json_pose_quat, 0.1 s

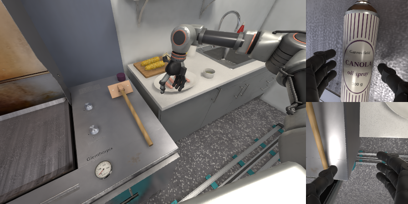R 559 -233 308, -5 13 -99, 30 -94 -14, 75, tips 0 -47 145, 23 45 147, 0 46 147, -23 46 147. L 334 1007 169, 5 45 -89, 27 -87 -42, 80, tips 0 50 145, 23 -48 146, 0 -48 147, -23 -48 146. Base. Camera 128 -22 683, 68 -19 -71, -27 -96 0
{"right": {"position": [0.559, -0.233, 0.308], "rotation": [0.068, -0.986, -0.155, 0.013], "gripper": 0.075, "thumb": [0.000, -0.047, 0.145], "index": [0.023, 0.045, 0.147], "middle": [0.000, 0.046, 0.147], "ring": [-0.023, 0.046, 0.147]}, "left": {"position": [0.334, 1.007, 0.169], "rotation": [0.224, -0.965, -0.128, -0.053], "gripper": 0.080, "thumb": [0.000, 0.050, 0.145], "index": [0.023, -0.048, 0.146], "middle": [0.000, -0.048, 0.147], "ring": [-0.023, -0.048, 0.146]}, "base": [0.000, 0.000, 0.000]}

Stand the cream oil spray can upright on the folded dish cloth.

{"right": {"position": [0.560, -0.233, 0.307]}, "left": {"position": [0.335, 1.015, 0.153], "rotation": [0.226, -0.964, -0.127, -0.055], "ring": [-0.023, -0.047, 0.146]}}
